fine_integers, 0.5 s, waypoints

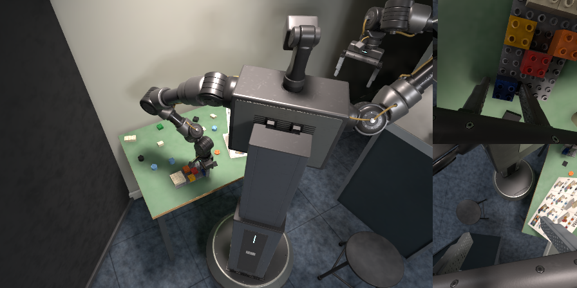R 266 -216 1378, -21 6 -98, 30 95 0, 110. L 120 327 765, 0 0 -100, 70 71 0, 47. Base. Camera -725 38 2022, 63 17 -76, 27 -96 1
26579,-21600,137752,-4416,-28910,-467,11000,12022,32701,76460,-11880,-29079,-25,4748,0,0,0

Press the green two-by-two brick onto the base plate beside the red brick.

26580,-21606,137735,-4413,-28908,-468,11000,12600,33473,79671,-11876,-29079,-28,5259,2,3,-1
